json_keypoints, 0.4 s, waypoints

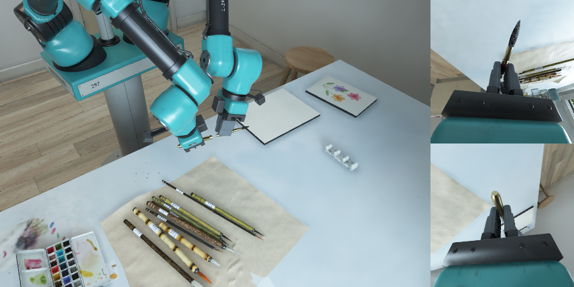R 643 -107 826, -19 43 -88, -88 32 34, 10. L 667 -22 827, 4 -37 -93, 93 -34 17, 10. Camera 1169 -496 1445, -54 47 -70, 67 75 -1
{"right": {"points": [665.2, -158.4, 931.8, 656.3, -111.6, 820.6, 629.3, -101.8, 831.1]}, "left": {"points": [662.1, 22.2, 938.8, 680.7, -27.1, 829.9, 652.5, -16.9, 824.7]}}

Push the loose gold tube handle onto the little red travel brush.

{"right": {"points": [666.0, -154.8, 931.6, 652.7, -106.3, 822.2, 634.8, -99.8, 829.1]}, "left": {"points": [660.9, 18.4, 938.7, 674.6, -29.2, 829.0, 656.1, -22.5, 825.6]}}
